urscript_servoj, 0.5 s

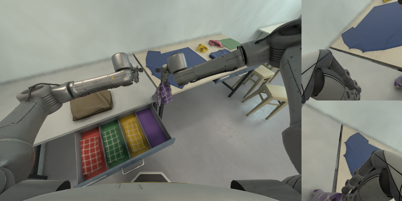R joints 90 47 -109 108 39 -51 104, 688 -80 1056, 1 5 -100, 100 8 2, 0, tips 17 40 135, 26 53 135, 6 58 136, -11 51 132. L joints 56 41 -62 107 34 -76 72, 688 97 1056, 1 -7 -100, -100 8 -2, 0, tips 18 -45 134, 25 -54 135, 7 -53 134, -11 -55 132. Torso joints 860. Base. Head 0 52. Camera 130 5 1553, 62 0 -79, 0 -100 0
servoj([1.5638, 0.8271, -1.8947, 1.8918, 0.6849, -0.8893, 1.8089]) # right
rq_move(255) # right
set_thumb([0.017, 0.040, 0.135]) # right
set_index([0.026, 0.053, 0.135]) # right
set_middle([0.006, 0.058, 0.136]) # right
set_ring([-0.011, 0.051, 0.132]) # right
servoj([0.9730, 0.7212, -1.0766, 1.8760, 0.5920, -1.3218, 1.2509]) # left
rq_move(255) # left
set_thumb([0.018, -0.045, 0.134]) # left
set_index([0.025, -0.054, 0.135]) # left
set_middle([0.007, -0.053, 0.134]) # left
set_ring([-0.011, -0.055, 0.132]) # left
set_torso([0.860])
set_base([0.000, 0.000, 0.0000])
set_head([-0.0014, 0.9003])

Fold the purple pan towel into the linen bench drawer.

servoj([1.5685, 0.8299, -1.8939, 1.9083, 0.6806, -0.9032, 1.8174]) # right
set_thumb([0.019, 0.060, 0.127]) # right
set_index([0.022, 0.041, 0.130]) # right
set_middle([0.006, 0.050, 0.133]) # right
set_ring([-0.011, 0.052, 0.131]) # right
servoj([0.9680, 0.7305, -1.0734, 1.8960, 0.5879, -1.3272, 1.2576]) # left
set_thumb([0.019, -0.058, 0.129]) # left
set_index([0.023, -0.047, 0.132]) # left
set_middle([0.006, -0.051, 0.133]) # left
set_ring([-0.011, -0.056, 0.131]) # left
set_base([-0.023, 0.039, -0.1013])
